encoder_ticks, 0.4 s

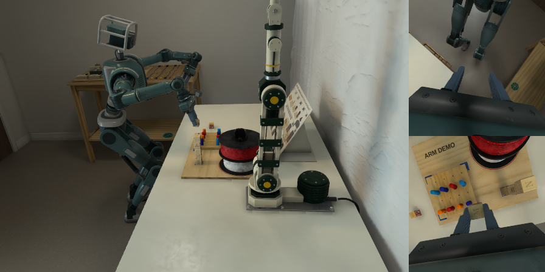R joints 74 92 -60 83 -95 84 10, 410 -628 177, 32 -11 -94, -33 -94 0, 28. L joints 94 38 -91 84 -55 107 -113, 415 169 153, -55 -15 -82, -27 96 0, 56. Torso joints 301. Base. Camera 285 -2050 786, 10 89 -44, 99 -14 -6
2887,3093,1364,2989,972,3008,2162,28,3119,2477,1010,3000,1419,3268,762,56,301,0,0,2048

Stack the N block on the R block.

2924,3052,1434,2721,937,3078,1873,0,3119,2476,1010,3000,1419,3268,762,56,301,0,0,2048
